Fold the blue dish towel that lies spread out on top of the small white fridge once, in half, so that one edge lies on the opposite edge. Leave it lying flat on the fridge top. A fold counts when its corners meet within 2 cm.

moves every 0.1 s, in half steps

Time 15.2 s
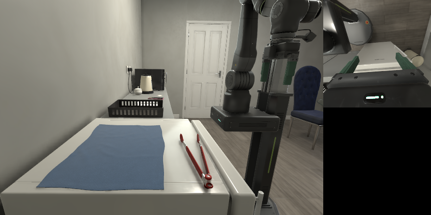C514 R604517393500600500501500400110e614413473

R498500501
R488500496500502500500
R471500487500506500500
R454500475500510500500
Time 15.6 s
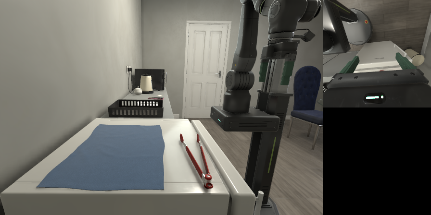C514 R600517391500600500498500400110e614413471

R440502467500512500500
R426506461500514500500
R416508455500516500496
R410510450498516501500
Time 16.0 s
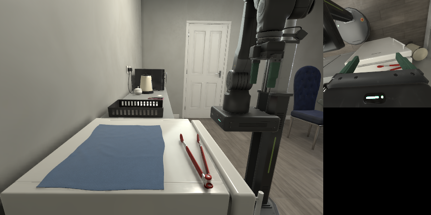C514 R583518381501600501486501401110e611414459

R409512448498516501488
R408516451498516501500
R409518452500516500488
R411518451500516500500
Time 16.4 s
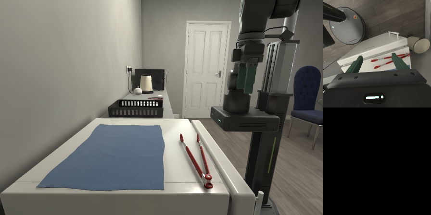C514 R563522370501600500474501403086e603419443

R411520451499516503488
R412524453499516503500
R414526452498516501486
R414528452498518501500
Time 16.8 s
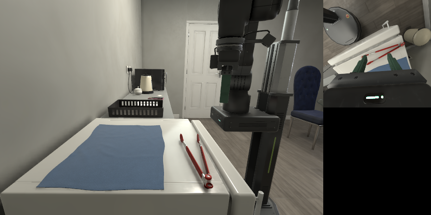C514 R544528359500600500463500407060e593427429

R414528452498518501489
R414532452498516501500
R415534454498518501492
R418538454500518500500
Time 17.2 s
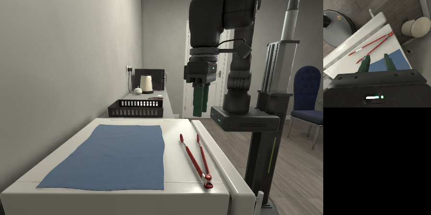C514 R525535348501600500450500413041e581439416

R419540453500518500500
R421544455499520503500
R423548458499522503500
R429554461498524501500
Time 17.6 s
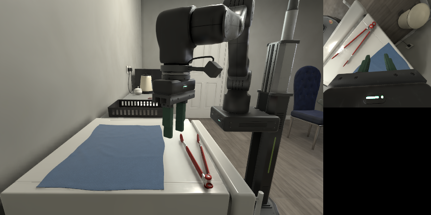C514 R508546338500600500437501422041e569456404

R436558464498524501500
R450558472498522501500
R466554479498520501500
R479544489500514500500
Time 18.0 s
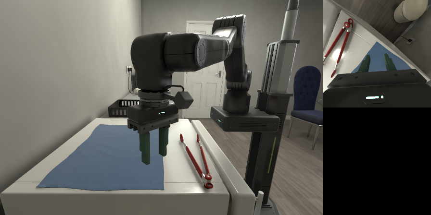C514 R497558332500600500426500433041e560474397

R491534496
R497522499498502501500
hold
hold
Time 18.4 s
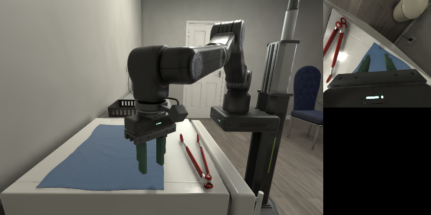C514 R496563331500600500424500435041e559479396

hold
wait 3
R504494502
hold
hold
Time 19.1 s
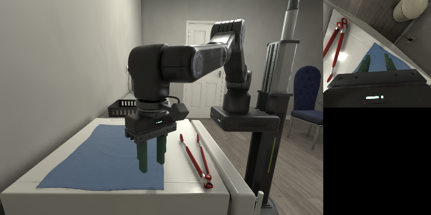C514 R497562331500600500424500435041e559478396

hold
R502502503
R501516502
R500530500
R502536499
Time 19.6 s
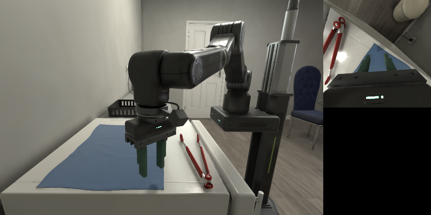C514 R496566331500600500424500435041e558480395

R503530501
R503520501
R501512502
R502508503
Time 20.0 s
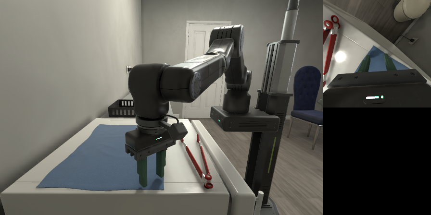C514 R497571331500600500424500435041e558483394

R502506503
R501504502
R501504502
R501504502
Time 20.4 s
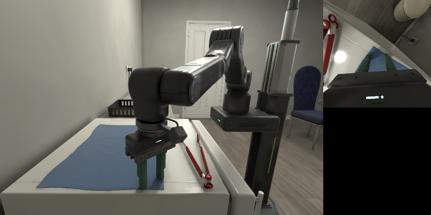C514 R496573331500600500424500435041e558483394

R502502503501500502497
R504504502
hold
R501504502500500500496
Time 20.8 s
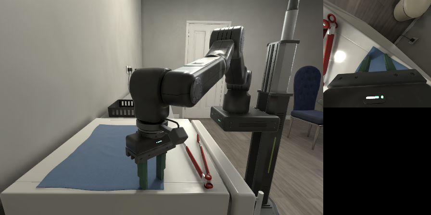C514 R497573331500600500424500434038e558483394

R501504502
R502504503500500500503
hold
hold
hold
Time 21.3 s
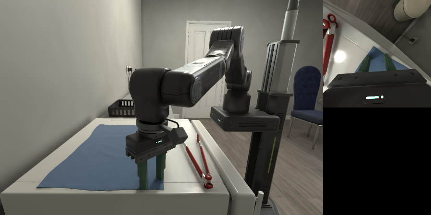C514 R496573331500600500424500434040e558483394

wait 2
R501502502500500500490
R500500504
R498498508499500498490
R496500509
R496502509500500500490
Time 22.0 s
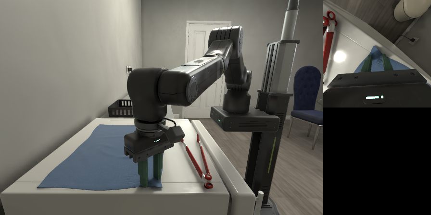C514 R496573332500600500424500434030e557483395

R496502509500500500490
R496504509500500500490
R496504509
R496504509500498500490
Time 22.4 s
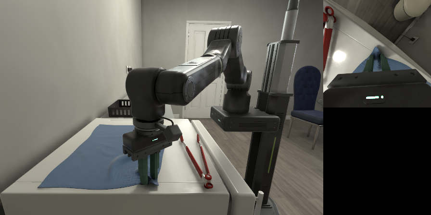C514 R494573334500600500425500434020e556483395

R497504507500500500490
R499504506500500500490
R500504504500500500494
R500504504502500499495
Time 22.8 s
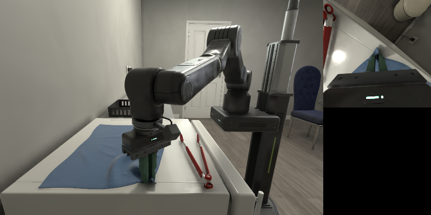C514 R494573334500600499425500434010e556482396

R500504504503500501495
R500504504501500502495
hold
hold
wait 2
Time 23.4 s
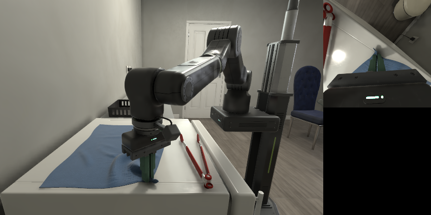C514 R494573334500600500425500434003e556483396

R501484506
R504464510
R504446514500494500500
R504438518500486500500
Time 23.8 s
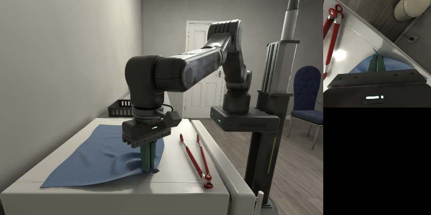C514 R494565336500600500427500432003e557478397

R503434524500478500500
R502434529500472500500
R503434536500468500500
R504438540500466500500
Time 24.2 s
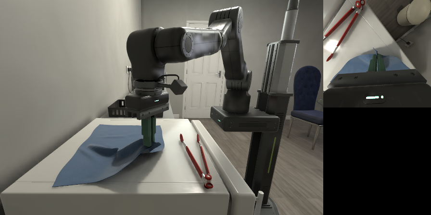C514 R494551343500600500443500418003e559467403

R505446546500464500500
R505454551500464500500
R505464553500464500500
R505474558502464499500
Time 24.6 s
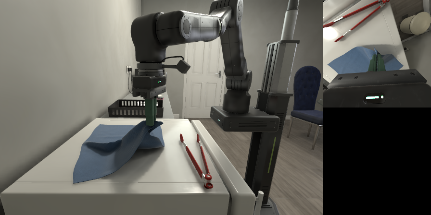C514 R495542354500600500468500405003e561455411

R506484562502464499500
R503490566500464500500
R504498571500464500500
R506506571500464500500
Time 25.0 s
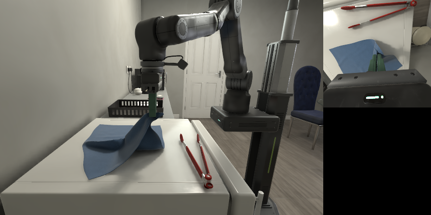C514 R495541368500600500495500400003e562446419

R506516574500464500500
R506522578500464500500
R505530584501464502500
R505534584501464502500
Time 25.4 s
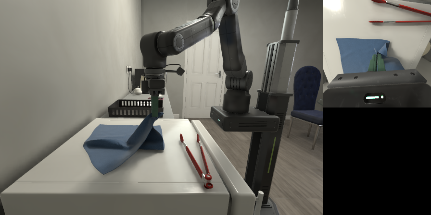C514 R496547385500600500523500403003e563440427

R505542584500464500500
R506546586500464500500
R507550583502468499500
R507548576502470499500
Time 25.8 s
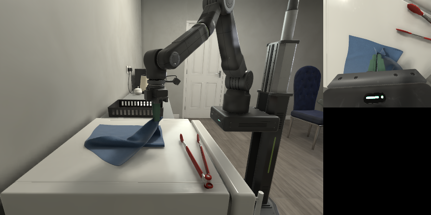C514 R497558403501600500547500412003e560438433

R506546567500474500500
R505540558501478502500
R504534549501484502500
R504528540500490500500
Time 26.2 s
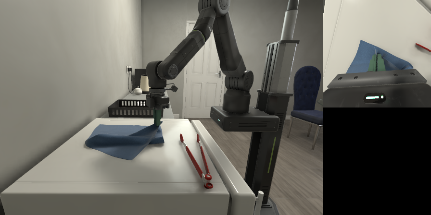C514 R498567415500600500559500420003e556439436

R503520531
R502514522
R503506512
hold
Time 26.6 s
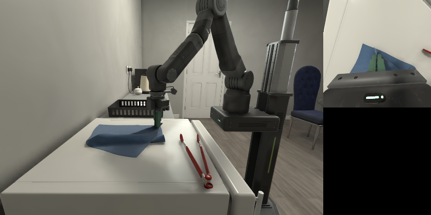C514 R498570418500600500560500420003e554440438

R501498502
hold
hold
hold
R502498515
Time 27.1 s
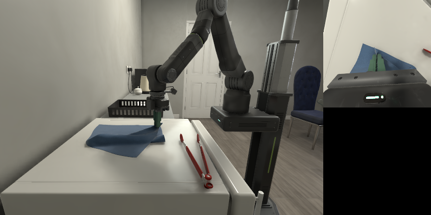C514 R498570419500600500560500420003e554440438

R501498528500500500537
R502498522
hold
hold
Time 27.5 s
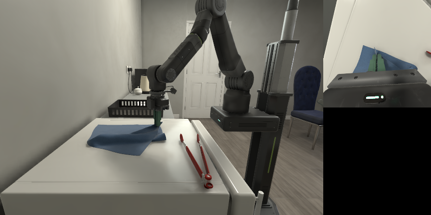C514 R498570422500600500560500420010e554440439

R501498502
hold
hold
hold
R502494499
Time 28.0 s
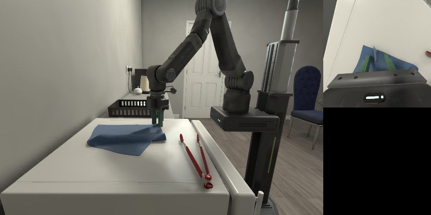C514 R498570422501600501560500420040e554440439

R500476493
R496458482500502500500
R487452461498504501500
R479454440498506501500
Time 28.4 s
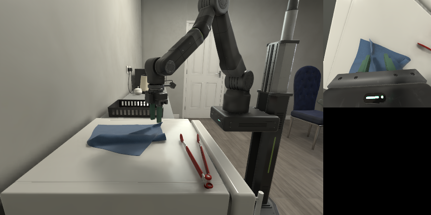C514 R495561415500600500558500419040e557438439

R473462422500506500500
R469472411500506500500
R468482407500504500500
R468488407500504500500
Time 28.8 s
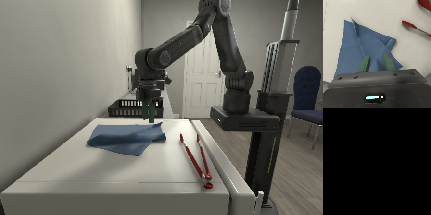C514 R488556396500600501555500417040e556443431

R468494407498506501500
R468500407498506501500
R470508410498504501500
R472514416498504501500
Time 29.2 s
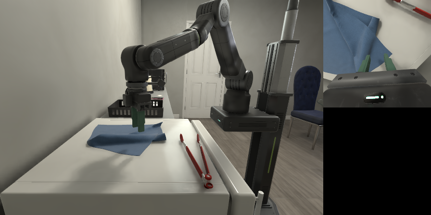C514 R481557375500600500552500415040e552454420

R477520432498506501500
R483526449498506501500
R490526469
R497522483
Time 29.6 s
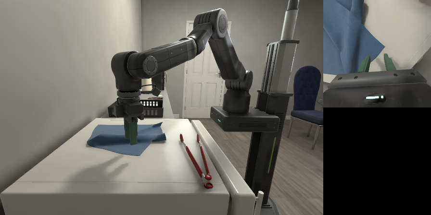C514 R478563365500600500549500413040e548465413

R500512496
hold
R501498502
hold
R504500502
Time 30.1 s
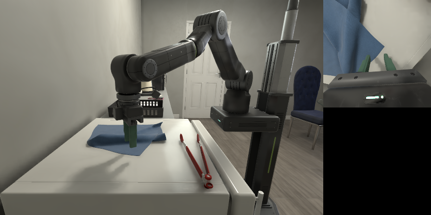C514 R477564365500600500549500413040e548467412

R508510505
R511520507
R517524508500498500500
R518524510
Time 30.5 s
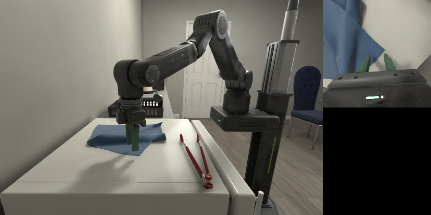C514 R479568366500600500550500413040e548467412

R514520508500498500500
R508518505500498500500
R505516504500498500500
R502512503500498500500
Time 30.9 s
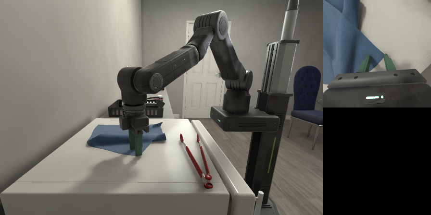C514 R481573366500600500551500414040e548467411

hold
R501504502500500500490
R499504506
R498504508500500500490
